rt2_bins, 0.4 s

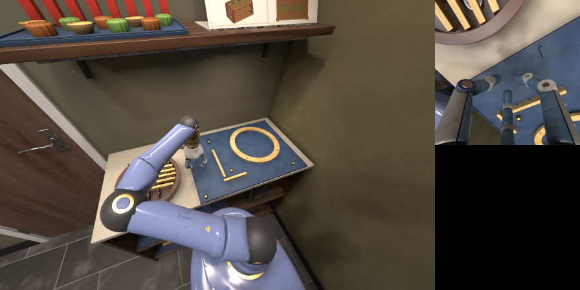R 459 84 929, 0 2 -100, 50 -86 -1, 27, tips 0 -22 146, 19 11 146, -18 11 147. Base. Camera 15 124 1531, 65 -23 -73, -33 -94 0

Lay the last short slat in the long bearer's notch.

0 134 75 127 127 129 74 207 128 128 128 128 128 128 128 128 128 128 128 128
